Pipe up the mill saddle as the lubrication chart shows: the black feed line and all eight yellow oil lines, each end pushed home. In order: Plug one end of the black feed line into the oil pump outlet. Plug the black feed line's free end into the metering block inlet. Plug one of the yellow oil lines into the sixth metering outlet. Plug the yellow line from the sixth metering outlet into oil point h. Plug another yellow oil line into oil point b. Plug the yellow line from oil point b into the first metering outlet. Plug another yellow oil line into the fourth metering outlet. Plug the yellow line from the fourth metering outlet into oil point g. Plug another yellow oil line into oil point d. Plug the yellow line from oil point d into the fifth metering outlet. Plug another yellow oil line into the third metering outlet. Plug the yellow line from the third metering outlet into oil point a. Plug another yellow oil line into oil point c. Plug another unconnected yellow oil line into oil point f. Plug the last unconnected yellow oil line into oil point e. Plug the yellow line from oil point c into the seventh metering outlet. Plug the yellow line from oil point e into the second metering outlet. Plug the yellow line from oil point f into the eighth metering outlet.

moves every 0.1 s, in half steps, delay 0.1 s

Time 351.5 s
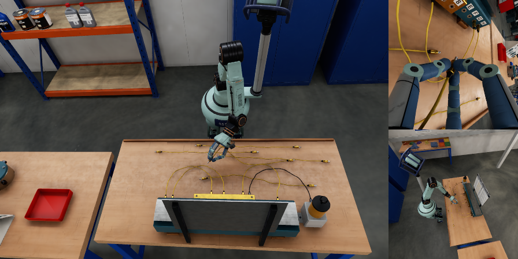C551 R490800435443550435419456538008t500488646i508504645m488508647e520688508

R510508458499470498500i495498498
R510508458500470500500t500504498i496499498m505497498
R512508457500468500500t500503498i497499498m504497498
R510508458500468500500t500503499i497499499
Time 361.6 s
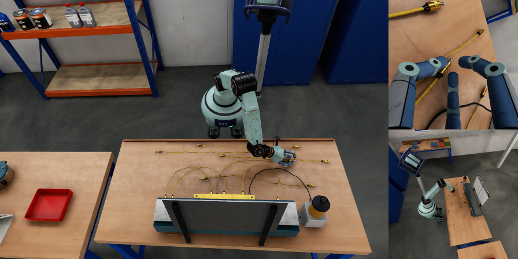C551 R600823444584555505533458415021t500481647i516509647m484509647e533713481

R502510489
R501504480
R500502477
R500502477
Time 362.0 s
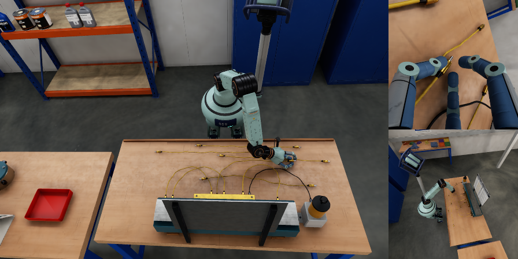C551 R600825442584555503530458414021t500481647i516509647m484509647e534714480

R501502478
R499502481
R497500491
R495500504
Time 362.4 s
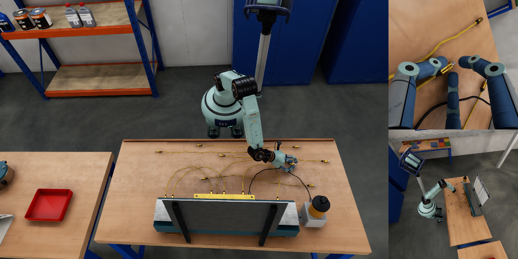C551 R600825437584555503530458414021t500481647i516509647m484509647e534717479

R496500506
hold
hold
hold
R493500505500512500500
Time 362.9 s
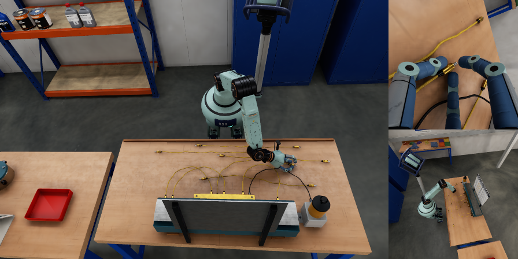C551 R599825437584555502530458414021t500481647i516509647m484509647e533716479

R488500507500524500500
R489502500500526500500
R495502493500520500500
R498502488500512500500
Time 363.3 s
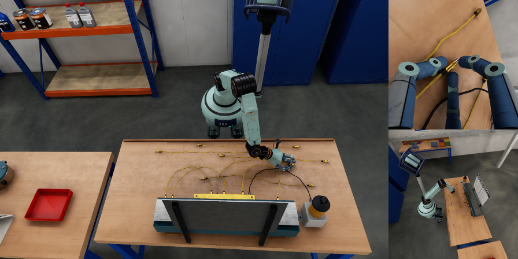C551 R598825438583554491518458411021t500481647i516509647m484509647e533714481

R500500489
R505500496
R510498505
R508498505
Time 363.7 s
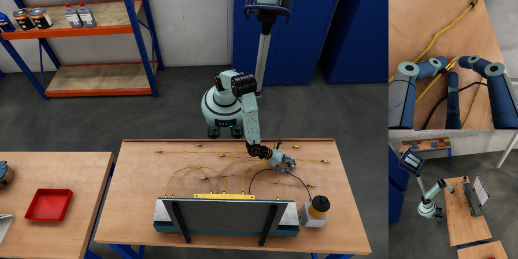C551 R598825436583554487513458410021t500481647i516509647m484509647e533713481

hold
hold
R500504500500516500500
R498506501500530500500
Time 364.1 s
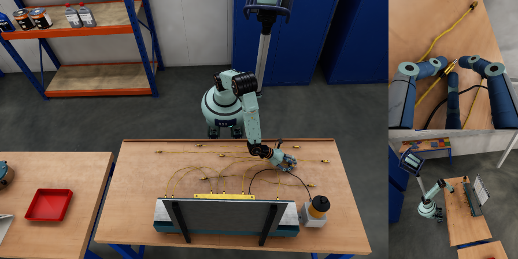C551 R599825436583554487513458410021t500481647i516509647m484509647e534713481

R499508503500522500500
R499508503
R500508500
hold
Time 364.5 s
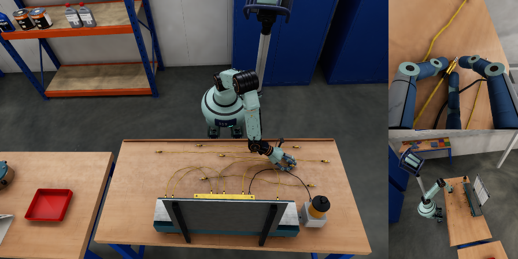C551 R599826436580554475500458409019t500483646i516509647m485510647e535712483

Rt500503501i496498500m503497500
hold
Rt500499500i497499499m501498499
Rt500501499i494497497m504495497
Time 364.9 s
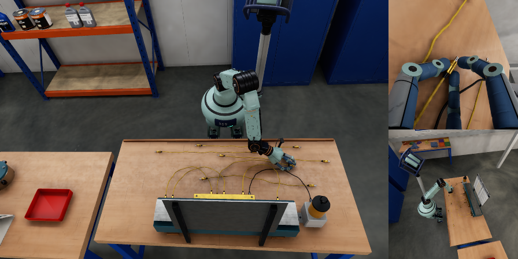C551 R599826436580554475500458409013t500487646i513508647m488509647e535712483

hold
Rt500502500m504496498
hold
hold
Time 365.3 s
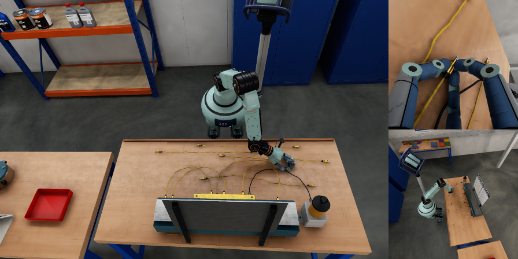C551 R599826436580554475500458409009t500487645i508505644m489508646e535712483

hold
R499504498
hold
R499498498
R503492501
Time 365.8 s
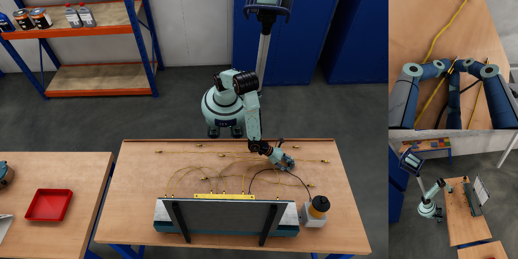C551 R599826436580554475500458409008t500487645i508505644m489509646e535712483

R509484512500496500500t500501499i501500500m502496499
R517480528500490500500m501497499
R529484555500480500500
R542488580500472500500t500503499
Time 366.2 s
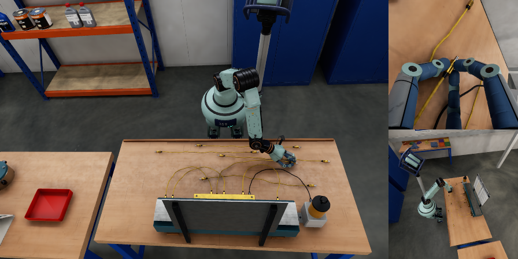C551 R601823441581554479505458409009t500486646i508505644m489508646e536710485

R547494594500468500500
R544500592500468500500
R536500574500472500500
R523498551500480500500
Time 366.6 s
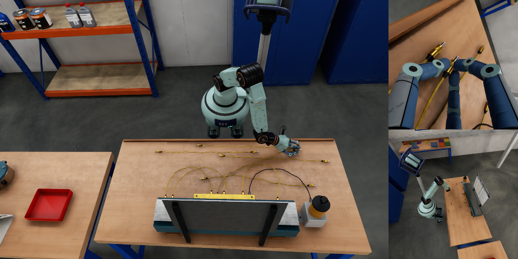C551 R611822461584555498525458413009t500486646i509505644m489508646e541707489

R510502528500490500500
R503510509
R501512502502498499500
R500512500
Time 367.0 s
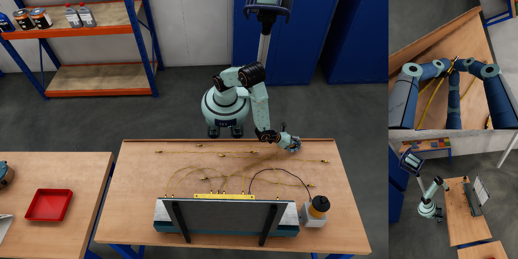C551 R613823466584555503531458415009t500487646i509505644m489508646e543707489

R498510501
R498510501m500495499
hold
hold
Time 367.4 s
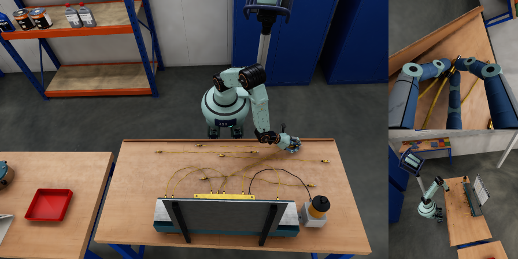C551 R613825467584554504532458415010t500487646i511505645m489509646e543709488

R502504499i496499499
Rm503496499
Rt500503499
Rm503497499
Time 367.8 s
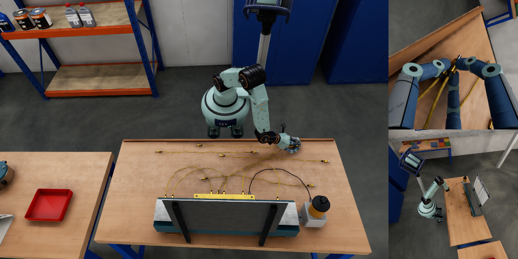C551 R613825467584554504531458415010t500487646i511506645m488508646e543709488

Ri495498498
R500500500i495497498m504497498
R504488499t500503498i494497497
R508474499i493496497m505497498
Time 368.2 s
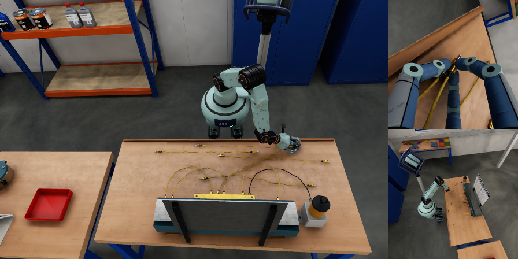C551 R613825466584554504532458415010t500487646i510505645m488508646e543709488

R526466495t500502499i496498499m503499499
R545466490499498498500
R562472488
R571478489501498497500
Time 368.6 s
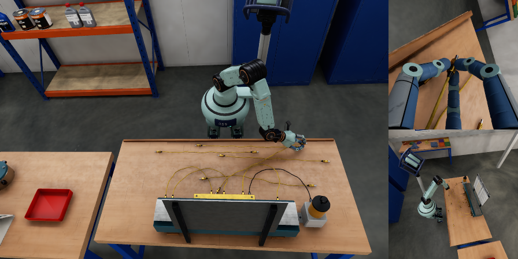C551 R620818465584554505532458415010t500487646i509505645m488508647e544705492

R577482489501496497500
R579484488499496496500
R574484488499498496500
R572482487501498497500t500503499i496498497m504498498
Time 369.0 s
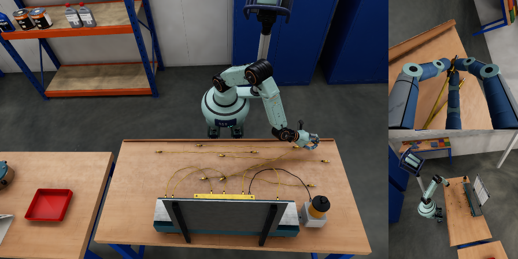C551 R637814463585552507534457416010t500487646i509505645m488508647e551707493

R574480486501498497500t500504498m505498497
R570480487499498496500t500502499i497498498m503499499
R550478484499504496500t500503499i496498498m504498498
R526474478499510498500t500502499i497498498m503498499
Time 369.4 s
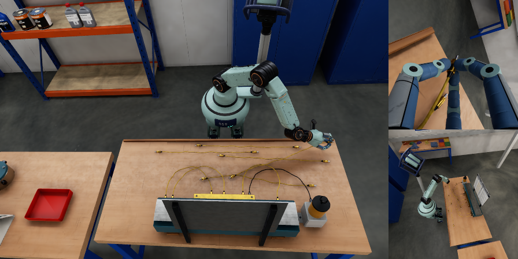C551 R652809460586551509534457416009t500487646i509505645m488508647e558711494

R491470469499520498500
R464466464499528498500
R449466465500532500500i497499499
R447468466500532500500
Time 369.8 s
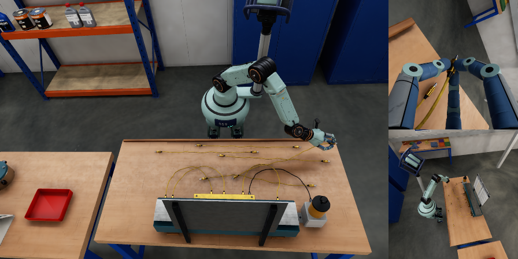C551 R649803452587550494520456412009t500487646i509504644m488508647e556707496

R450466463500532500500
R451468458500532500500
R447474460500532500500
R441480462500532500500
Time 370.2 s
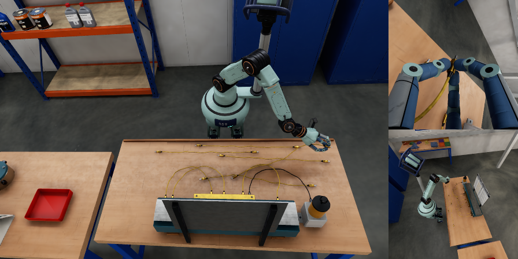C551 R638796443583550474498457410009t500487646i509505645m488508647e549699501

R436488466500532500500m504498498
R434496471498532501500t500503499m505498498
R431500470499532503500t500502499m504498498
R435500468501532502500t500503499m505498498
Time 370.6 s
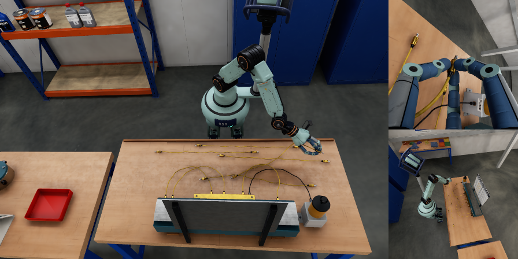C551 R623794436574550455476456413009t500487646i509505645m488508647e543694505

R433500469500532500500i496498497m506497497
R431502470500532500500t500504498
R429500469500532500500
R429500469500532500500i496499498
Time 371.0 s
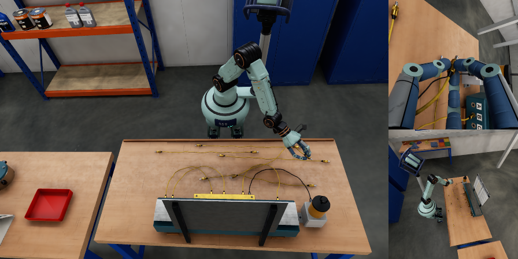C551 R608794429562550439457457421008t500487646i509504644m489509646e539692507

R429500469498532501500
R431500470498532501500
R431506468500532500500
R433512467500532500500
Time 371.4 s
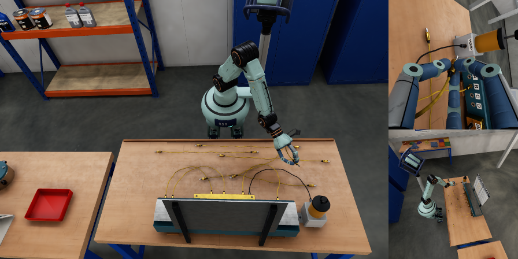C551 R592794421546550426439457433008t500487645i509504644m489509646e536690507

R434522465498530501500
R438528463496528501500
R440532464494528500500
R437532468494528500500
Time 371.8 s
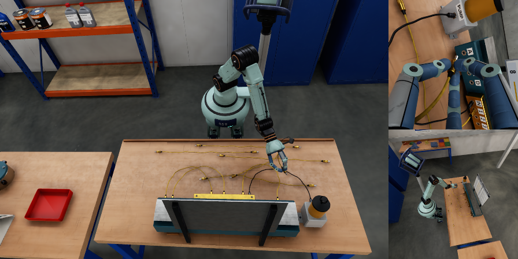C551 R577799413529549417427456448008t500487645i509504644m489509646e536693504

R437532468496528499500
R438532465496528499500
R442534464494528500500
R444536463494528500500t500503499i496499499m506494497
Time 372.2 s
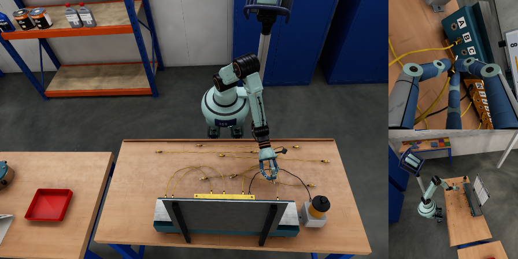C551 R563806406511545412417455466008t500487645i509505644m489509646e537699496

R449532459496528499500
R454530457496526499500
R470524453497516499500
R483518453
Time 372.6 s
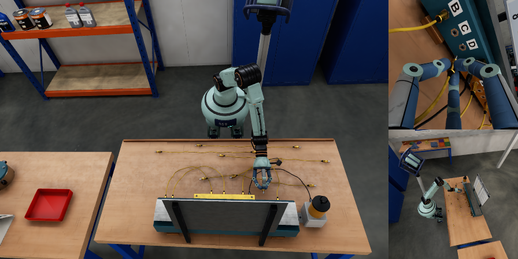C551 R552813397494542410412454484008t500487646i509504645m489508647e538707488

R493512464
R499506475498500501500i497499499m505496497
R500504487t500503499i498499499
hold
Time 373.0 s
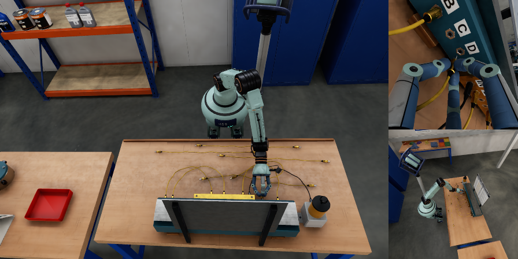C551 R550815389493542409412454486008t500487646i509504645m489508647e538712484

R500500500
hold
hold
R501500497487496500500
